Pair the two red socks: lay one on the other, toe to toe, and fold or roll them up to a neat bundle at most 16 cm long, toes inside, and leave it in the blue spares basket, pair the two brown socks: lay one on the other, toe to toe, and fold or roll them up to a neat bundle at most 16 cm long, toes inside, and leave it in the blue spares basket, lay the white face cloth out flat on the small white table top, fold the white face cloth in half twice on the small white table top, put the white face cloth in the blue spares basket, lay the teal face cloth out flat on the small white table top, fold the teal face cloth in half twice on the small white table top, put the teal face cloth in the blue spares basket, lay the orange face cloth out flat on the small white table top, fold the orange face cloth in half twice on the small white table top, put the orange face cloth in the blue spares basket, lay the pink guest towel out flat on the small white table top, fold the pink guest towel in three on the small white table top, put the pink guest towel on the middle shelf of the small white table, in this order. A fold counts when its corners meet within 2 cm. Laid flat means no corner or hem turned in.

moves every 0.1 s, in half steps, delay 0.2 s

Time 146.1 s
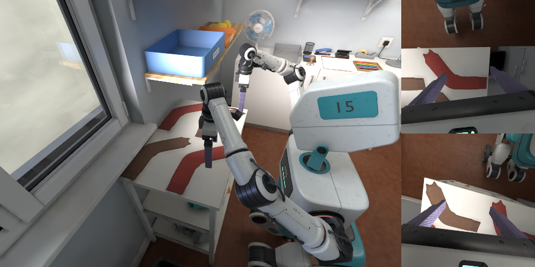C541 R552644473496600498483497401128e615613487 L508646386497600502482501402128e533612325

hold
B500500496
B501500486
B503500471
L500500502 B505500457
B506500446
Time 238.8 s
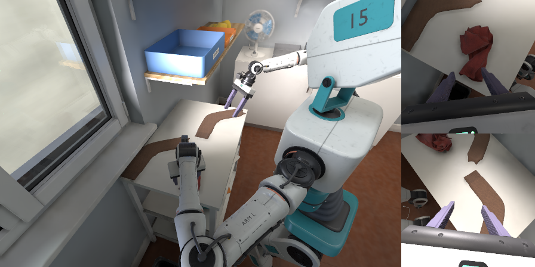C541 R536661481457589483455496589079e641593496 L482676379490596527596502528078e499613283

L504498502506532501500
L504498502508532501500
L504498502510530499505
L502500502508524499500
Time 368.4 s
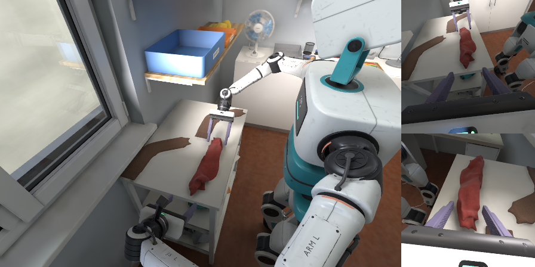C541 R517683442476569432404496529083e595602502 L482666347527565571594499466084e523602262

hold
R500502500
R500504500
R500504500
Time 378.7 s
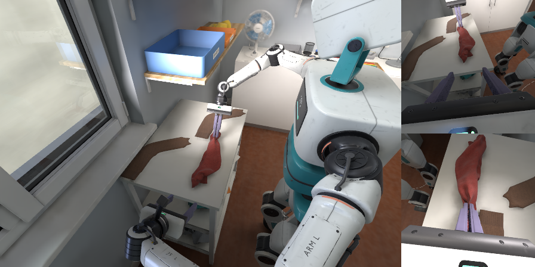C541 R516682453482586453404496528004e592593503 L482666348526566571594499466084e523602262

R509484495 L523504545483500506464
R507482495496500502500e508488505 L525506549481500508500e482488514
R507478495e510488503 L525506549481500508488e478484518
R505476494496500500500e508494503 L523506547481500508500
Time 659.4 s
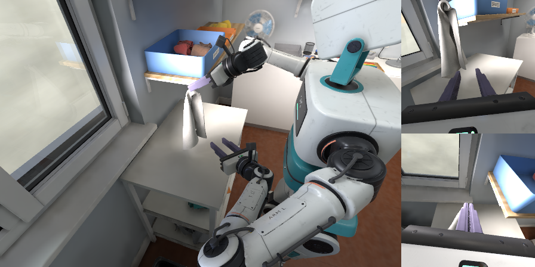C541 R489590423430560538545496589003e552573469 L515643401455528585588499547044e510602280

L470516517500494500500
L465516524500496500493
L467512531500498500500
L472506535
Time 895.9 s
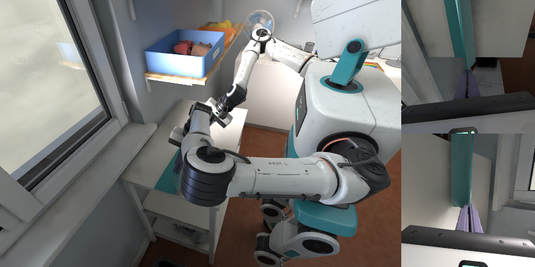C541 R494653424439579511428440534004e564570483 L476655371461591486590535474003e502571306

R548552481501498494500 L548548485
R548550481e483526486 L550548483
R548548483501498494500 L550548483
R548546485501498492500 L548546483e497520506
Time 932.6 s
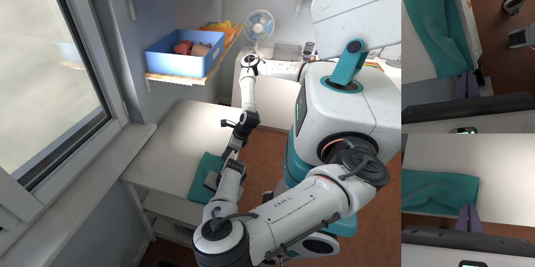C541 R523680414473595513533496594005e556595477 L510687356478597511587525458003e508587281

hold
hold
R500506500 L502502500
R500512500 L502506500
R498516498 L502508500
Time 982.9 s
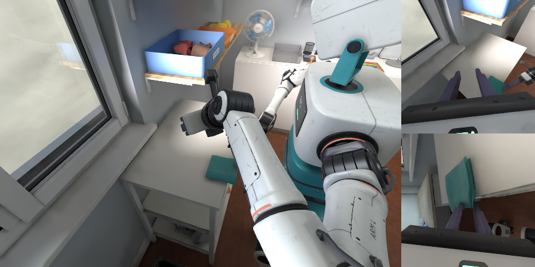C541 R539689407451567444544575550030e619623498 L491598375465570562587499550045e531563258

R502508500500500500540e510508497
R500508500500500500530e511512493
R500508500e509510495
Re506506497
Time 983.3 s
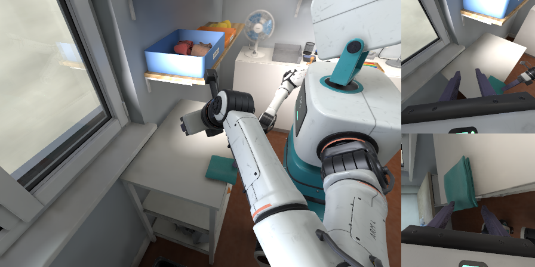C541 R539690407451567444544575550088e620624498 L491598375465570562587499550045e531563258

hold
hold
hold
R496500496
R493500491
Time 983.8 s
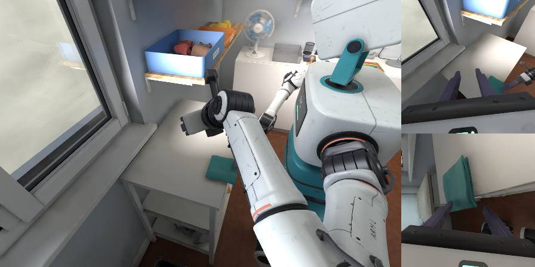C541 R539691407451567444544575550090e621625497 L491598375465570562587499550045e531563258

R489500487e499520490
R490500485e500524486
R490502483e498524486
R490502483e496522485
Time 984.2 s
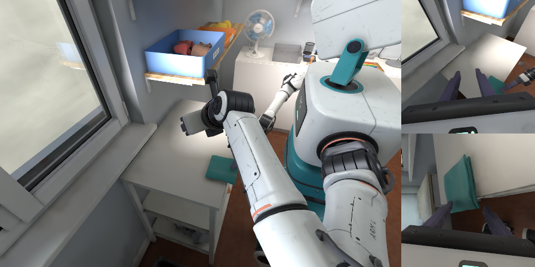C541 R538691405451567444544575550090e620627496 L491598375465570562587499550045e531563258

R488502483e496522485
R490502483e496522485
R491502487
R493500491
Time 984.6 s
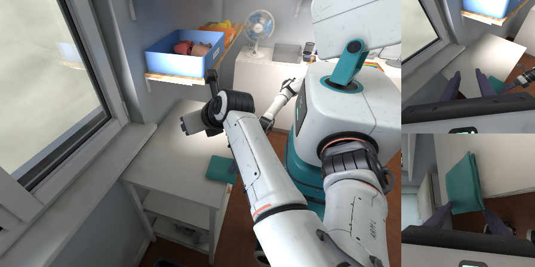C541 R535692401451567444544575550090e619632492 L491598375465570562587499550045e531563258

hold
R498498498
hold
hold
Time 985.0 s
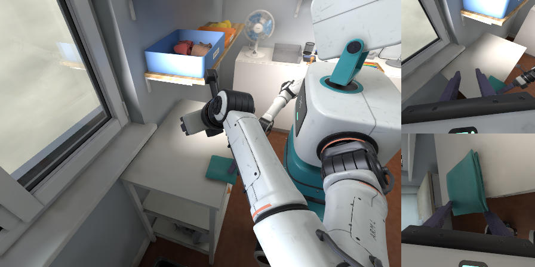C541 R534692400451567444544574550090e618635490 L491598375465570562587499550045e531563258

R500500500500500502490
hold
R500502500500500500500
hold
R500500500
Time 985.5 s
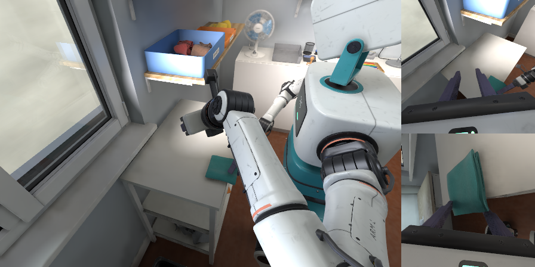C541 R534691399450566444543575550090e618635490 L491598375465570562587499550045e531563258

hold
R500500502500500500490
R502498502
R506498505500500500490
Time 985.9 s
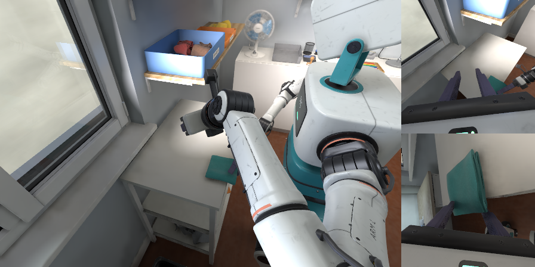C541 R534692399451566444544575550080e618635490 L491598375465570562587499550045e531563258

R508496505
R508496505500500500490
R505496507
R505498509500500500490
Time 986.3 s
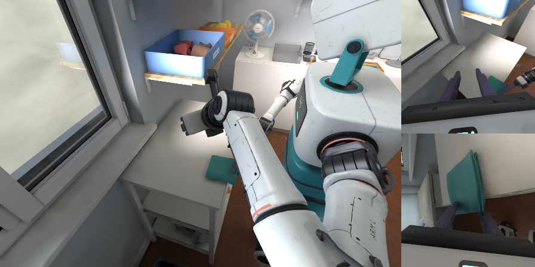C541 R535691400450566444544575550060e619634491 L491598375465570562587499550045e531563258

R505496507
R506496505500500500490
R503496506
R503496506500500500490
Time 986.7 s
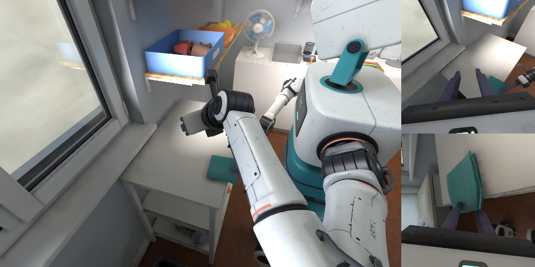C541 R536690402450566444544575550040e620633492 L491598375465570562587499550045e531563258

R505496507
R507496507500500500490
R505496509
R503498508500500500494
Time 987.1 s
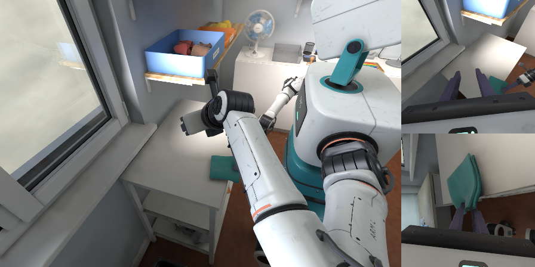C541 R537689403450566444543575550020e622631493 L491598375465570562587499550045e531563258

R503498506500500500494
R506498505500500500495
R504498502500500500495
R500500502500500500495
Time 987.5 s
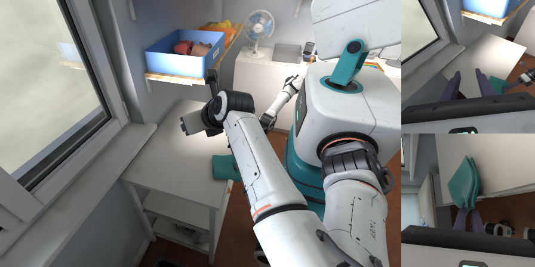C541 R538689405450566444544575550011e623629494 L491598375465570562587499550045e531563258

hold
R500500500
hold
hold
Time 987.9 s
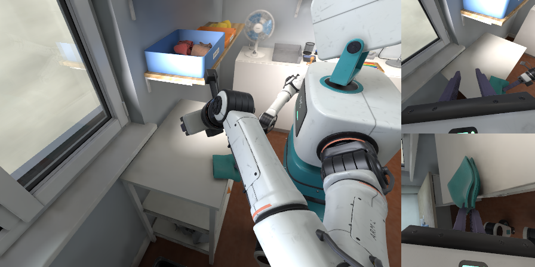C541 R539688405451566444544575550010e623629495 L491598375465570562587499550045e531563258

R494480501
R488458501
R481442504498500502500e484476514
R475432505e480470518
R471428507496498504500e476470516
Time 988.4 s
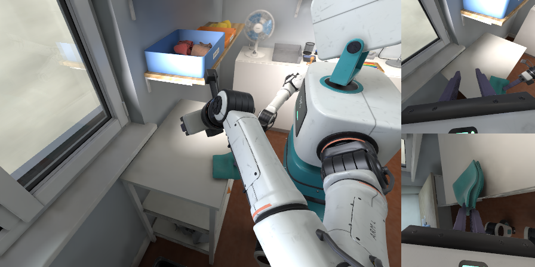C541 R537682405451566444544575550010e622627495 L491598375465570562587499550045e531563258

R467430509e476474514
R463432508496500504500e477476512
R463434508496502504500e477478510
R459434512495504506500e477482506
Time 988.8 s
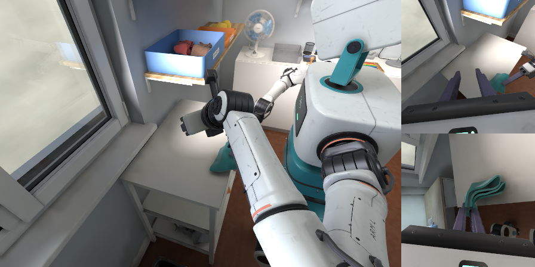C541 R530667407450564442542577548010e617621499 L491598375465570562587499550045e531563258

R456434513497506506500e477486504
R458436516495508506500e482486502
R460438516495510506500e483486504
R458436518495512506500
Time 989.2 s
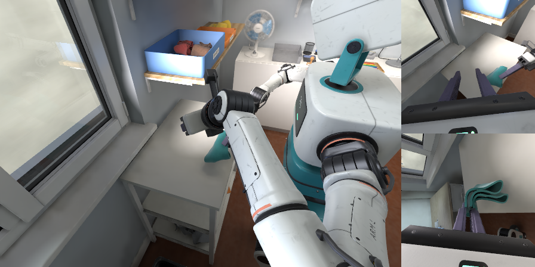C541 R520651411445561443542579544010e611616501 L491598375465570562587499550045e531563258

R454432517495514506500
R456434517495514506500
R462434516493512507500
R464432516493514507500
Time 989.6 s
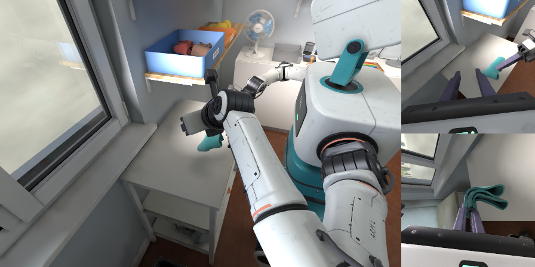C541 R512638414439558446543582539010e607614501 L491598375465570562587499550045e531563258

R462430518495514508500e474482499
R464430518495514506500
R468432519495514506500
R470430517495516508500
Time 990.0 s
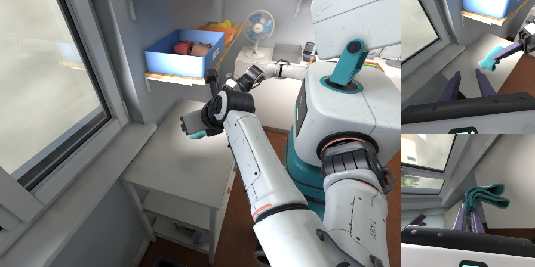C541 R504623418431553451542585532010e602612501 L491598375465570562587499550045e531563258

R468426517495518508500
R468424519495518508500
R470426519497518510500
R472426519497518510500e465472492
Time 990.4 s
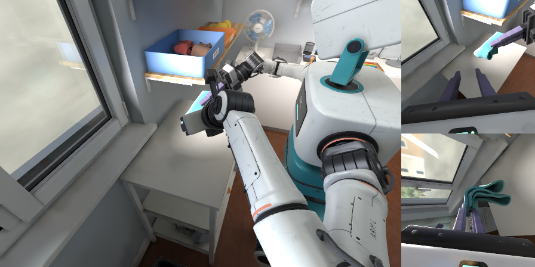C541 R498608422423548458542588524010e594609500 L491598375465570562587499550045e531563258

R474422519495518510500
R476424518495518510500
R476426514495518512500
R476426516497520512500
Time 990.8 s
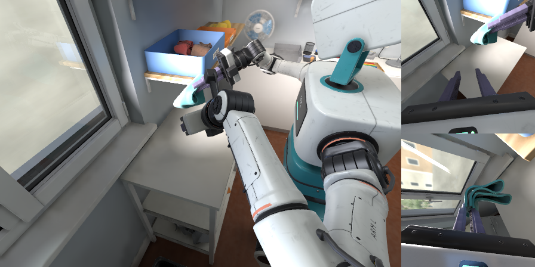C541 R492591426415542468539591516010e586603499 L491598375465570562587499550045e531562258

R478428520497520512500
R479426524497520514500e473468489
R481424526496520516500
R485424529498520518500
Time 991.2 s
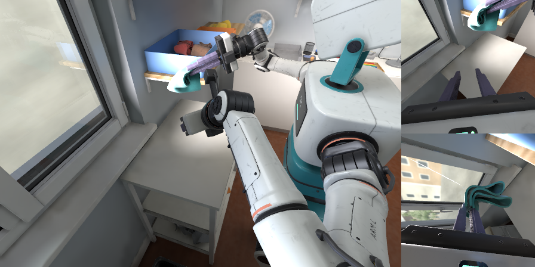C541 R487573431407533481532594508010e576596495 L491598375465570562587499550045e531563258

R487424531498520518500
R484424533498520518500
R482426532500520518500e479466486
R485438525500518516500
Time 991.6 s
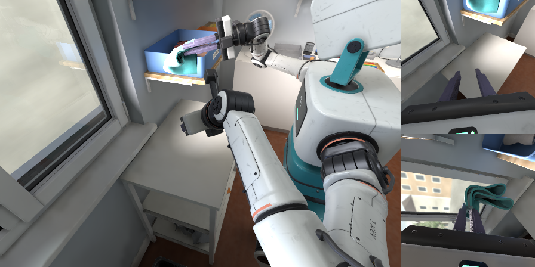C541 R485559436403523493522597504010e572591493 L491598375465570562587499550045e531563258

R492456517499512512500
R497476510499506506500
L500500500
hold
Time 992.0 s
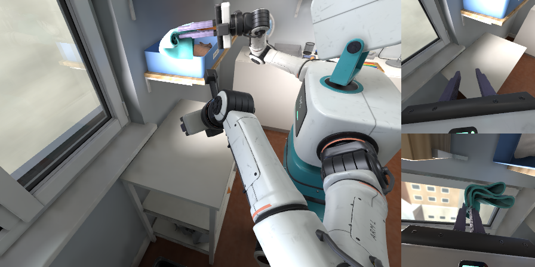C541 R482547441401514504514599502010e569585490 L491598375465570562587499550045e531563258

R500500500500500502500
R500500500
hold
R501498506500502502500
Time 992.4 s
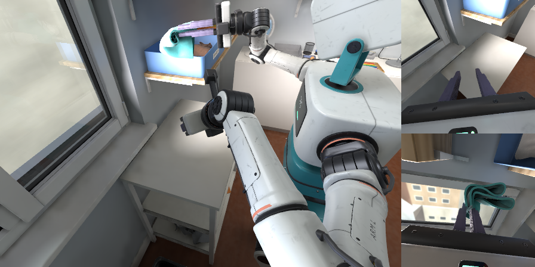C541 R482547441401513505513599502010e569585490 L491598375465570562587499550045e531563258

R502494518500504502500
R505490533500508504500
R505488543501510506500
R507490547501512506500
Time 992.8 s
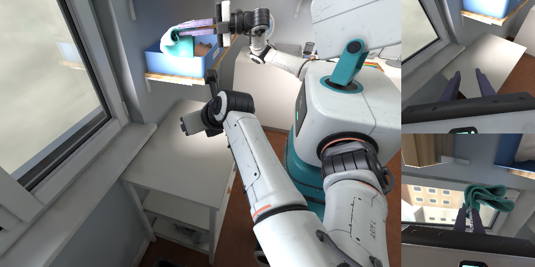C541 R483546444401512507513599502010e569585490 L491598375465570562587499550045e531563258

R509490551501512506500e524498517
R510490553500510504500
R508492553500510504500
R506496553502510504500
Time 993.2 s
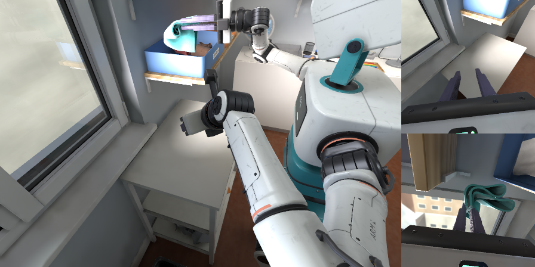C541 R485544454402509516509600502010e573585493 L491598375465570562587499550045e531563258

R507496551502508504500
R511498551500508504500
R515500552500508504500
R515500552502506504500
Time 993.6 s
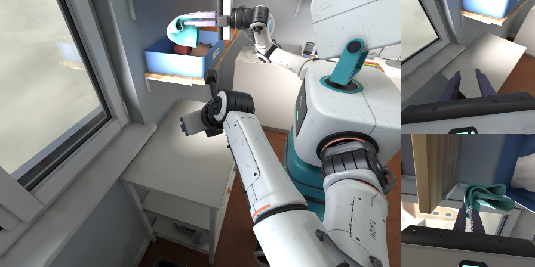C541 R487543466403507522507600502010e579587497 L491598375465570562587499550045e531563258

R512504554500506502500e540506518
R510506553500506502500e544502519
R510508553e543506515
R511514551500504502500
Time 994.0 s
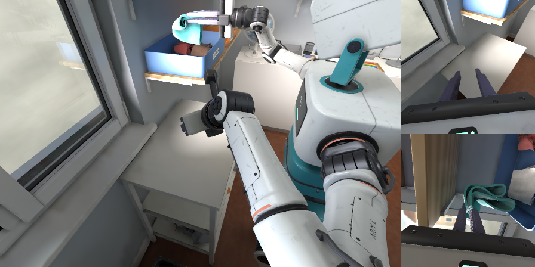C541 R490543477404505527506600501010e587589501 L491598375465570562587499550045e531563258

R507520547
R500528540500502500500
R491536531
R481538524500500498500
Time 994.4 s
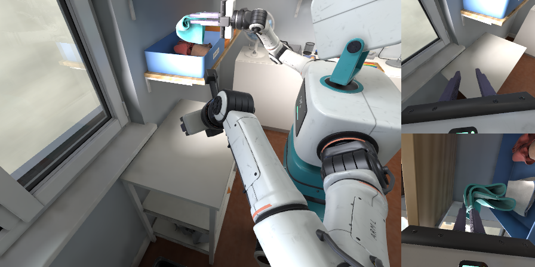C541 R492547488404505529505600501010e597592504 L491598375465570562587499550045e531563258

R472534519498500498500
R464526516498500496500
R458516514499500494500
R454508515497500492500
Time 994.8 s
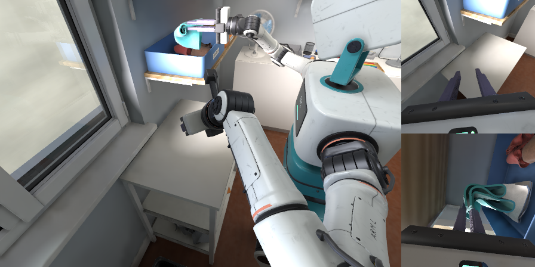C541 R487555493405507529507600501010e600595505 L491598375465570562587499550045e531563258

R454506515497500494500e467490490
R454504515498500496500
R454504515498500498500
R452506515498500498500
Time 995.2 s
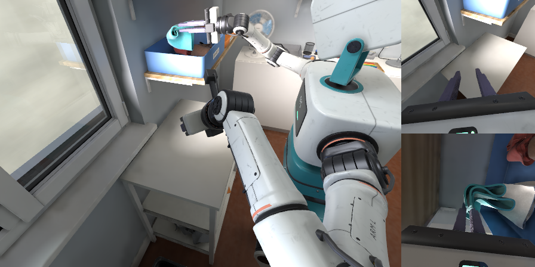C541 R477557497405513529513599499010e593595503 L491598375465570562587499550045e531563258

R452506515
R458506514
R469506511
R479504506
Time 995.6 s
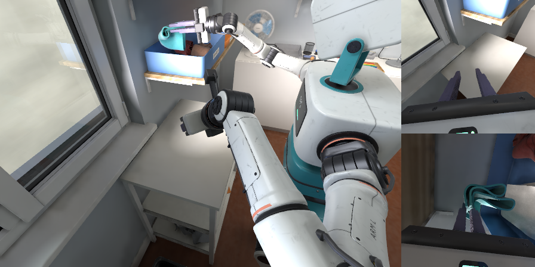C541 R466558500405514529515599499010e585594500 L491598375465570562587499550045e531563258

hold
hold
hold
R502500502498500498500
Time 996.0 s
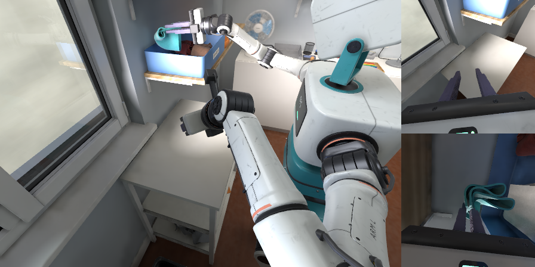C541 R462559501405514529514599499010e582595498 L491598375465570562587499550045e531563258

hold
hold
hold
hold
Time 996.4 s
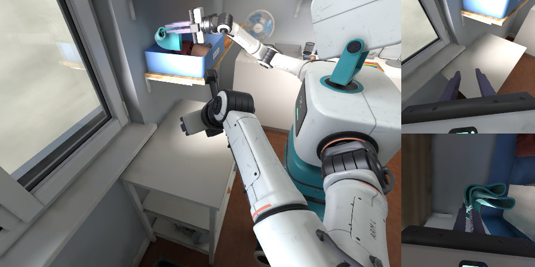C541 R463559502405515528515599498010e582594498 L491598375465570562587499550045e531563258

hold
hold
hold
R499500508
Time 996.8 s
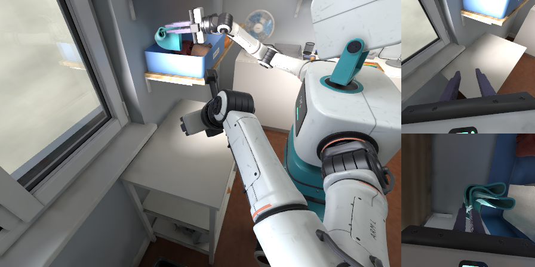C541 R463559502405515528515599498010e582594498 L491598375465570562587499550045e531563258

R498498516
R499500524
R501502528
R501504528498500498500
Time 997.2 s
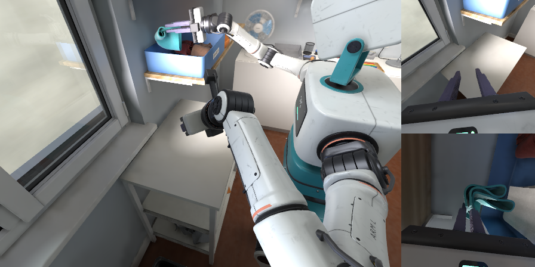C541 R463559504405515528515599498010e582594498 L491598375465570562587499550045e531563258

R499506528498502496500
R499508528498502496500e508488505
R499512526499500494500e508488505
R499512524499500494500
